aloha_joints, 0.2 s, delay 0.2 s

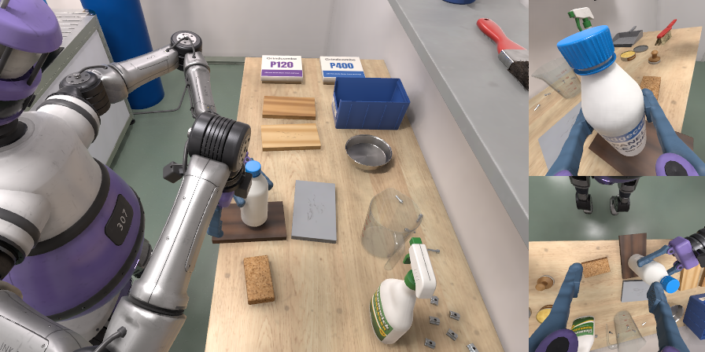R joints 99 25 -69 93 -71 103 -91, 447 -67 274, -7 22 -97, 26 95 19, 100. L joints 88 54 -101 127 21 -26 67, 491 68 144, 60 -71 -36, -76 -64 0, 71. Torso joints 250. Camera 532 -440 779, -2 66 -75, 100 3 0
[1.543, 0.939, -1.771, 2.219, 0.367, -0.456, 1.170, 0.71, 1.732, 0.434, -1.203, 1.620, -1.247, 1.805, -1.583, 1.00, 0.250]

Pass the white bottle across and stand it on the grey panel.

[1.637, 0.923, -1.794, 2.189, 0.476, -0.434, 1.132, 0.55, 1.631, 0.512, -1.163, 1.669, -1.234, 1.634, -1.412, 1.00, 0.250]
